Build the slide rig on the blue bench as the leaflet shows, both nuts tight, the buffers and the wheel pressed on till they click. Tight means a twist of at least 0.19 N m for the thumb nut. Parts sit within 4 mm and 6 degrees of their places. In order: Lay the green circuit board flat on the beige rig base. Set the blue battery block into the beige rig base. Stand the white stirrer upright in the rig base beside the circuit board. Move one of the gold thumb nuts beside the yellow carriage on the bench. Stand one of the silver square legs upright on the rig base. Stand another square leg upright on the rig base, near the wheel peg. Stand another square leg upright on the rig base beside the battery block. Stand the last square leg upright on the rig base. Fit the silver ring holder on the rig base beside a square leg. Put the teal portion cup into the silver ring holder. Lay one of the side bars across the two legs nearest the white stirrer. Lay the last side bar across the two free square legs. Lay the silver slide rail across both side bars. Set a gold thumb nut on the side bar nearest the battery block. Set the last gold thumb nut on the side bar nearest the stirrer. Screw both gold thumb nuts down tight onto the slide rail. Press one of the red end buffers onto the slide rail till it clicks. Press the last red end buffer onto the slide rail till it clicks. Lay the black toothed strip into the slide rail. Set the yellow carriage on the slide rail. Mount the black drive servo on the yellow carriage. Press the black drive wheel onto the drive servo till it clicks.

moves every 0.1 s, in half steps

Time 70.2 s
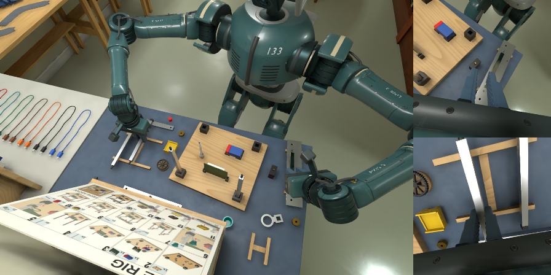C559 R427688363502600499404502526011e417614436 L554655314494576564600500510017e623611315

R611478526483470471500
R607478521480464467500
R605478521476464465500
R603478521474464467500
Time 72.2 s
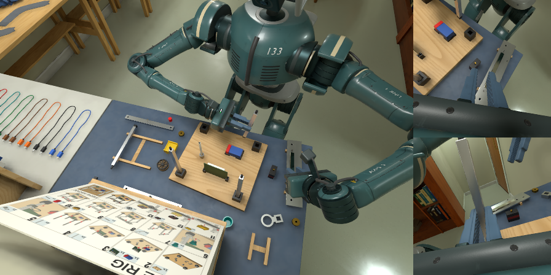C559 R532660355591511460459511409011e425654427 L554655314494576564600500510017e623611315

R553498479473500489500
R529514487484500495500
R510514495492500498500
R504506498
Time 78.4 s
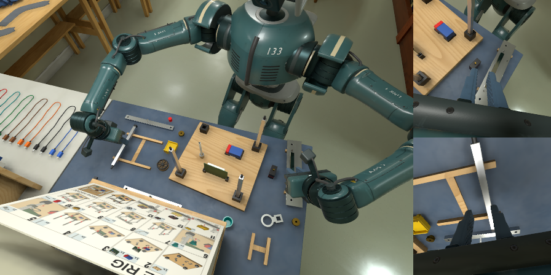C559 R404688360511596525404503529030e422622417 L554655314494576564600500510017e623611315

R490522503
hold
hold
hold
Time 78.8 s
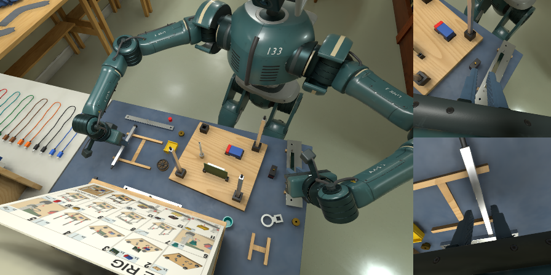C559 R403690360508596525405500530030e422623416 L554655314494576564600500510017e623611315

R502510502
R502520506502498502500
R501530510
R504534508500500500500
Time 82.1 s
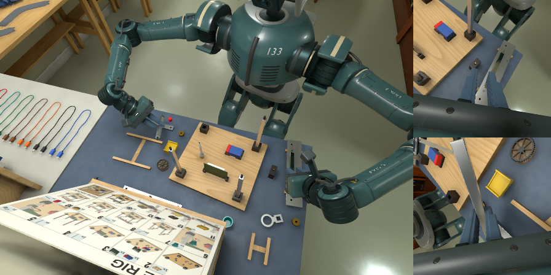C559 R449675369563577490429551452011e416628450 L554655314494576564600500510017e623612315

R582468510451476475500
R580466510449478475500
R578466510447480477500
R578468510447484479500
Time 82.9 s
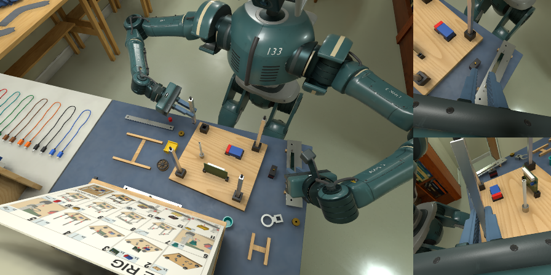C559 R482661374586537465458514411011e419633467 L554655314494576564600500510017e623612315

R548494508466496492500
R528510505482498495500
R510512503492500498500
hold
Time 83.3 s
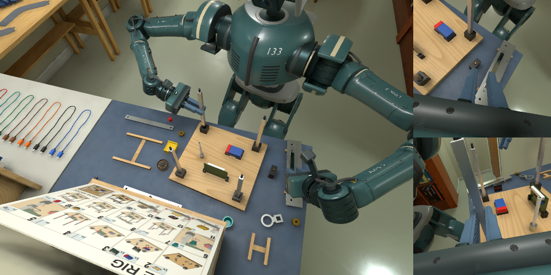C559 R489662375588526461459500409011e420636468 L554655314494576564600500510017e623612315

hold
R500500500
hold
R500502500
R502506500
R502508500
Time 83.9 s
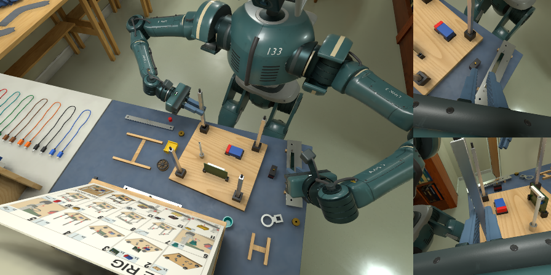C559 R489662375588526461459500409011e420636468 L554655314494576564600500510017e623612315

R500508500
R500508500
R500510500
R500510500
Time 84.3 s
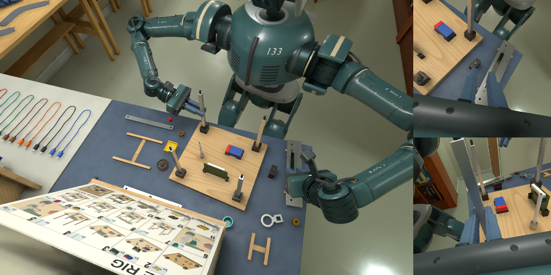C559 R489664375588526461459500409011e420636468 L554655314494576564600500510017e623612315

R500510500
R500510500
R500512500
R500512500
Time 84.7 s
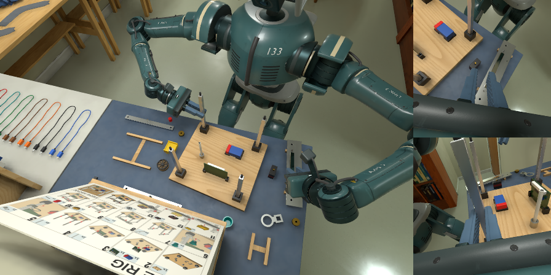C559 R489666375588526461459500409011e420637468 L554655314494576564600500510017e623612315

R500510500
R500510500
R500510500
R500510500
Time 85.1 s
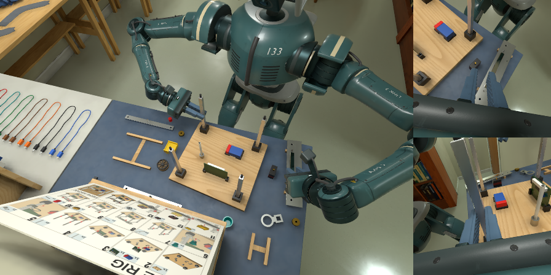C559 R489668375588526461459500409011e420638468 L554655314494576564600500510017e623612315

R500512500
R500512500
R500510500
hold
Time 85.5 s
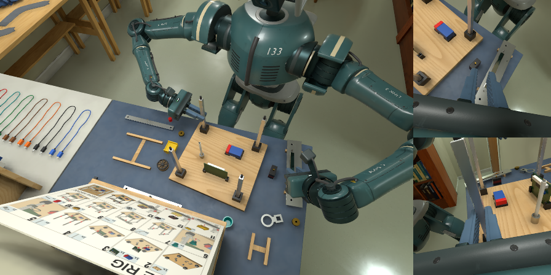C559 R489671375588526461459500409011e420639467 L554655314494576564600500510017e623612315

hold
R500502500500498500510
hold
hold
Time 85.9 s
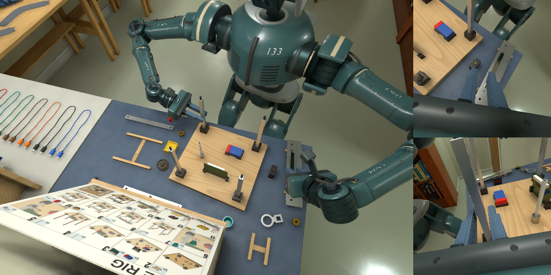C559 R489671375588526461460500408021e420639467 L554655314494576564600500510017e623612315

hold
hold
hold
hold
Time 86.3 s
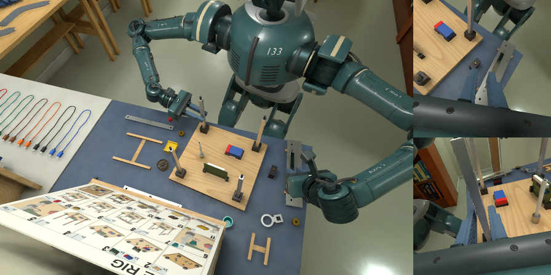C559 R489671375588526461460500408021e420639467 L554655314494576564600500510017e623612315

R486496507
R469490518
R462486534 L500500500
R469486549
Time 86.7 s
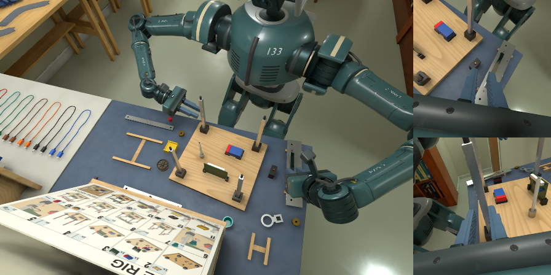C559 R483669380588526461460500408021e421636472 L554655314494576564600500510017e623612315

R497492558
R521496557
R530498546
R524500533
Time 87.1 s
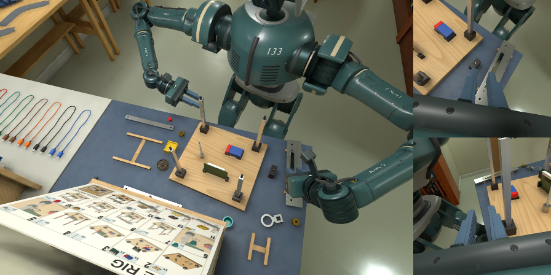C559 R486668391588526461460500408021e424630482 L554655314494576564600500510017e623612315

R513500519
hold
R500500500
hold
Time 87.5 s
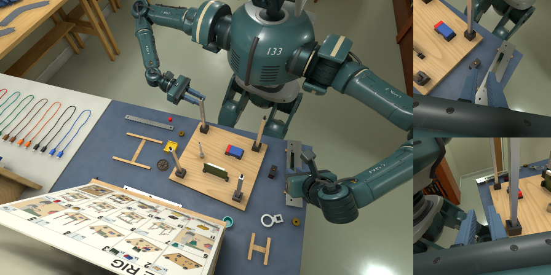C559 R487668392588526461460500408021e425628483 L554655314494576564600500510017e623612315

B500500499
B496503490
B489508473
B482514455
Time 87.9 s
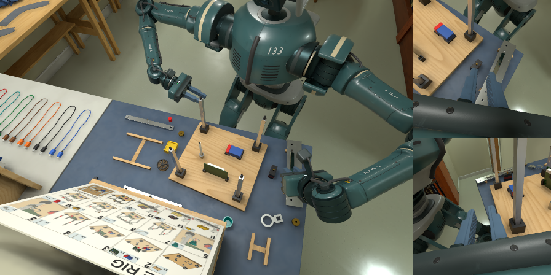C559 R489668396587526457456500410021e429628488 L551655315497576565600500505017e622612314

B477518442
B475519439
B477517442
B481514453
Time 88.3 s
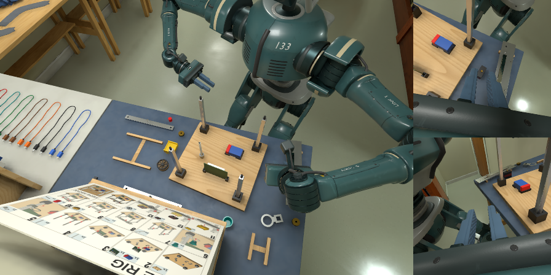C559 R497668411578526443441500419021e453628511 L544655320508576564599500487017e613612307

B488509470
hold
hold
hold
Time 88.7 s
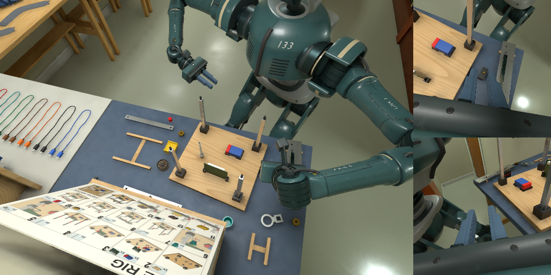C559 R498668414576526440438500422021e462628518 L543655321510576564599500484017e610612305

hold
hold
hold
R486492507510504491500 L499512484498496500540
R469482516523508481500 L500526466498494500540
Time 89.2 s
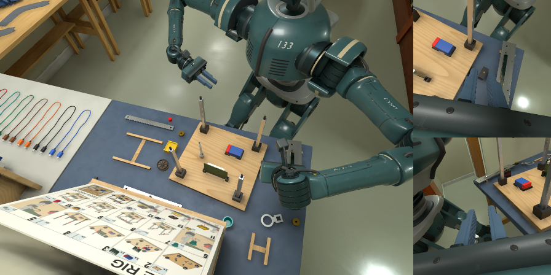C559 R497667414576526440437504422021e462628518 L543656320510577563599500485021e610612305

R457476522533512474500 L501544444498488500540
R455474524538514468500 L500556430496484500540
R451472528540514464500 L498566416494482500540
R449470527542514464500 L499570410494482500540
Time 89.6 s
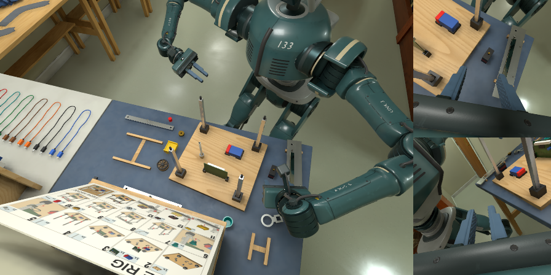C559 R488662419576526440435538434021e465624521 L543667305503578563600500495057e609616304

R449472525542514466500 L499572408496480500532
R449472527542514466500 L499572408496480500500
R451472526540514466500 L498566420494482502500
R453474526538514468500 L497558436494484502500
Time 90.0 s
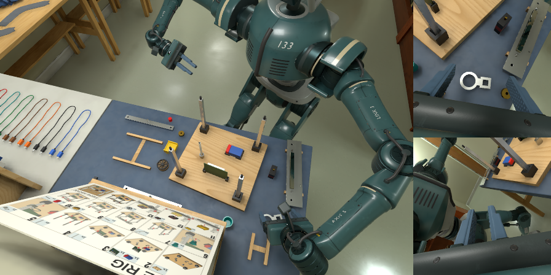C559 R476656424576527441442570458021e467621523 L543681287494579560600500509089e601622302

R461478522531512474500 L496546466498490500500
R469482516525508479500 L497536490498494500500
R482490509515504487500 L496520500
L500506500
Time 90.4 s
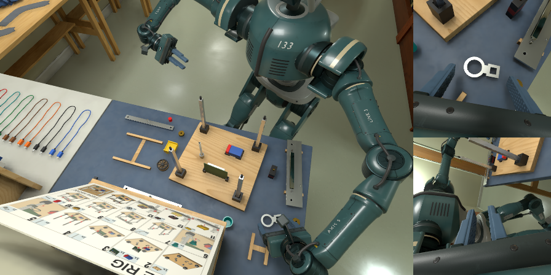C559 R470653428576526441452584476021e467621523 L542689283491580559599500515089e598625302

hold
hold
R500500500 L500510508
L497520514
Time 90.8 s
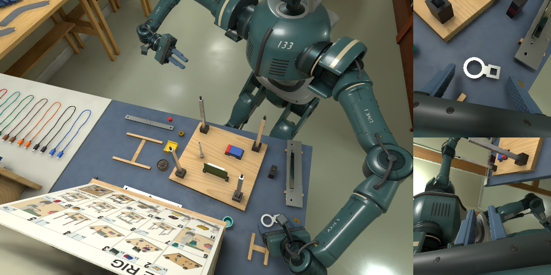C559 R470652428576526441452584476021e467621523 L542690284491580559599500515089e598625302

L497526518
L497528520
L499524518
L499518514
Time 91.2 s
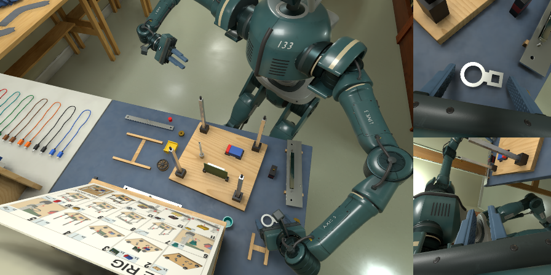C559 R470652428576526441452584476021e467621523 L541696287491580559599500515089e600627302

hold
L500504502
hold
L500500500502500500460
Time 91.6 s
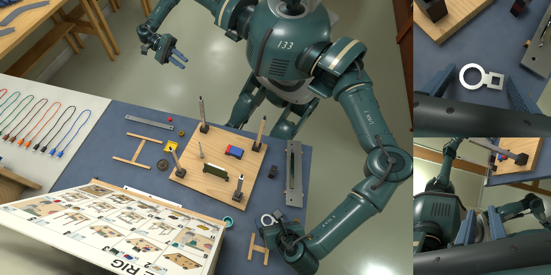C559 R470652428576526441452584476021e467621523 L541696288491580559599500515088e600627302

L500500500502500500460
L500500500500500500460
L500498500500500500460
L500498500500500500490
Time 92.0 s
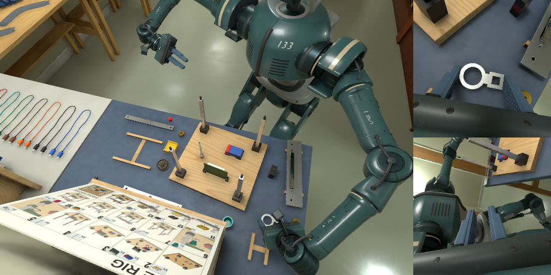C559 R470652428576526441452584476021e467621523 L542696288491580559599500515070e600628302

L498500500500500500490
L498500500500502500490
L500500500e494490500
L500500500500500500500e496490500
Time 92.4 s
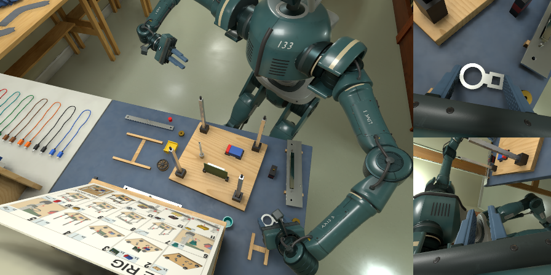C559 R470652428576526441452584476021e467621523 L541696288491580559599500514070e599627302

Le500498500
hold
hold
hold
hold
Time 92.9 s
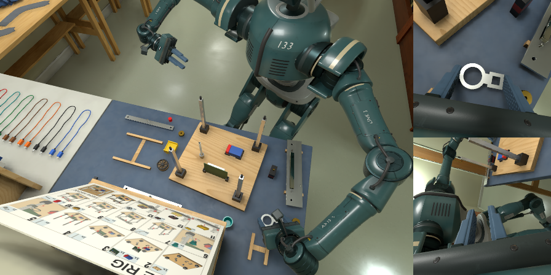C559 R470652428576526441452584476021e467621523 L541696288491580559599500515070e599627302

L500476502498504504500
L498452506496510508500
L489442517487522517500
L482446529481536527500
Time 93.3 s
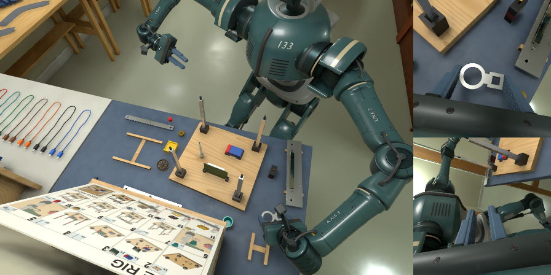C559 R470652428576526441452584476021e467621523 L540689290491582556600507506070e603623303

L478450537478544533500
L478452539478548533500
L476456539476550531500
L476456539475550529500
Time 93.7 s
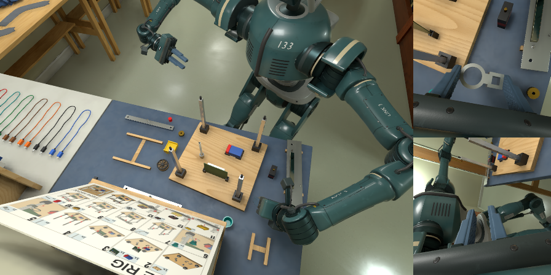C559 R470652428576526441452584476021e467621523 L536679298488589545591527470070e610619304

L476458541475550527500
L476458541475552527500
L476460541475552523500
L474460543475552521500e498478502
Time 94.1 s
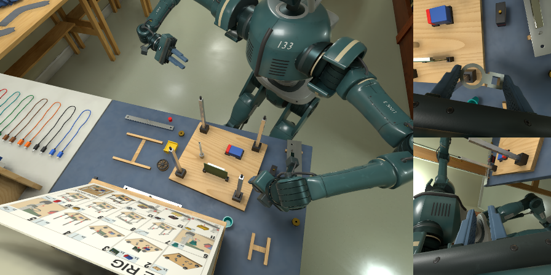C559 R470652428576526441452584476021e467621523 L531670306485594532567533434070e613616305

L474462545475552521500
L474464545473554519500
L474466545473554515500
L472466547473554513500
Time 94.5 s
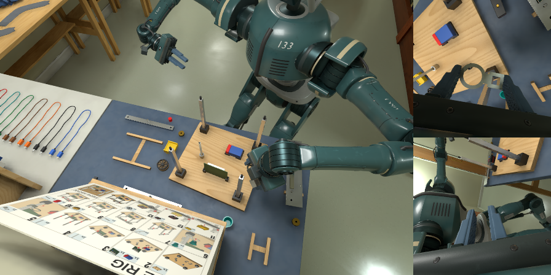C559 R470652428576526441452584476021e467621523 L525662315483597519532523408070e610612305

L471468549471556511500
L471470549471556511500
L473472549472554509500
L471474551472554507500e458468504
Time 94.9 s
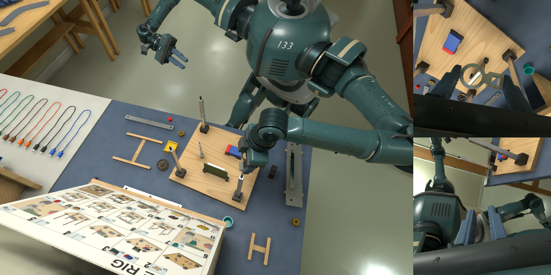C559 R470652428576526441452584476021e467621523 L519656325481598505491504400070e603608304

L471474551470556502500e450462507
L471476551470554500500
L471476551470554500500
L469476551468554498500
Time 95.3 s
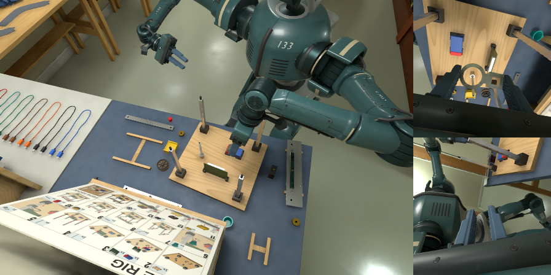C559 R470653428576526441452584476021e467621523 L513651336479597491453482413070e592600306

L471476551468554494500
L471476551468554492500
L471474551468554490500
L471474553468554490500e436456539
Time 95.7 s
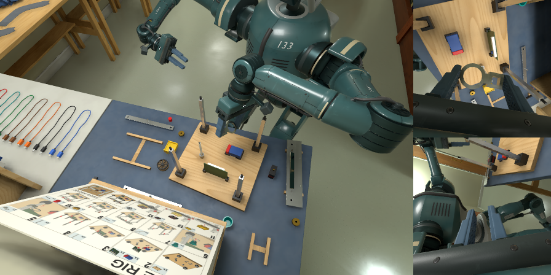C559 R470652428576526441452584476021e467621523 L507646346479595477423469444070e577593311

L469474553469554488500
L471474551467552486500
L471476549467550482500
L471474551467550480500
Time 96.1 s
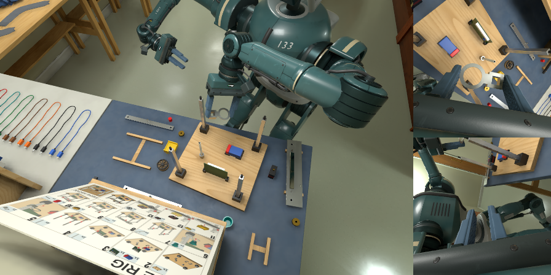C559 R470652428576526441452584476021e467621523 L501641357477590464406470486070e564585321

L471474553469548480500
L471474553469548478500
L471476551467546476500
L473482549469542478500
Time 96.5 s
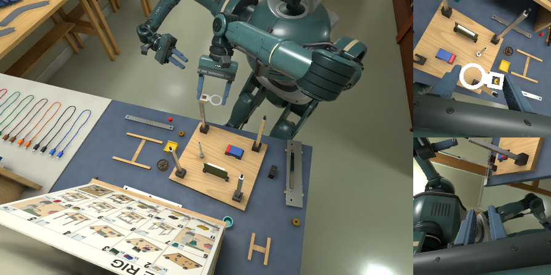C559 R470652428576526441452584476021e467621523 L495636367477584452404488524070e552579334

L480496537479532483500
L489510521489518489500
L494512508494508496500
L498506504
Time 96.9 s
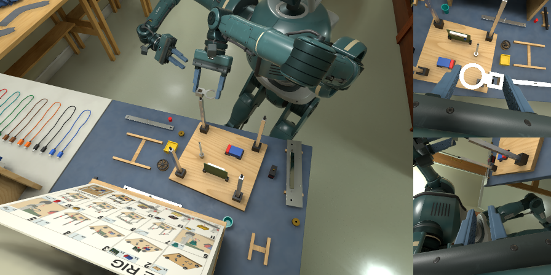C559 R470652428576526441452584476021e467621523 L492636373476581446409500540070e546579341

L500502500500500500500
hold
hold
hold
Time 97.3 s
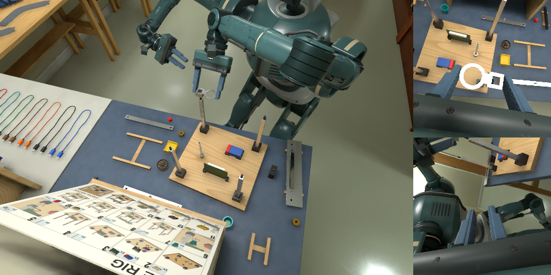C559 R470652428576526441452584476021e467621523 L492636373476581446409500541070e546579341

L500502500500500496500
L500506500502500492500
L498510500505500488500
L498512498505500486500
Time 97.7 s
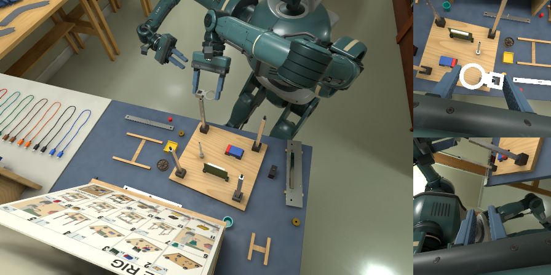C559 R470652428576526441452584476021e467621523 L491638373482583448409505541070e545580341

L498512498505500486500e494506502
L498510500507500484500e496500506
L498508502507500484500e495496510
L498510500505500486500e495496510
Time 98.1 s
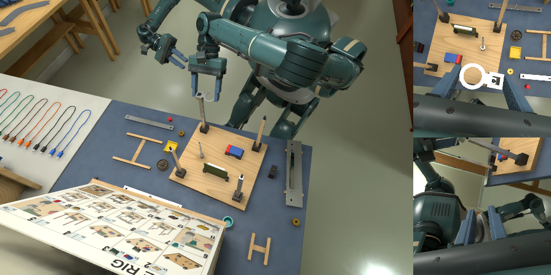C559 R470652428576526441452584476021e467621523 L491640373491587452410514541070e544580342

L498510498503500490500e498498508
L498508500
L502506500
L506504502
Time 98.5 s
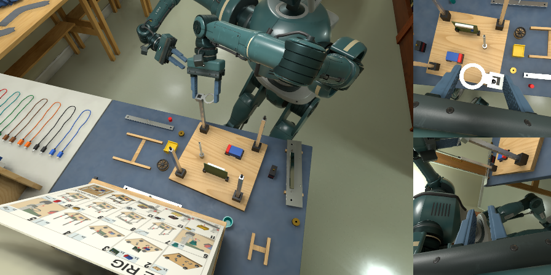C559 R469652428576526441452584476021e467621523 L491642373494588452410516541070e543580343

L508502502500500504500
L506502502497500512500
L504504502493500518500
L502506500493500522500
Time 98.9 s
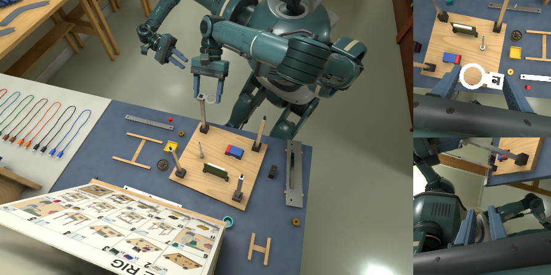C559 R470652428576526441452584476021e467621523 L492642373486585449409509541070e544579342

L502508500493500522500
L500508500493500518500
L498510500495500510500
L496510500
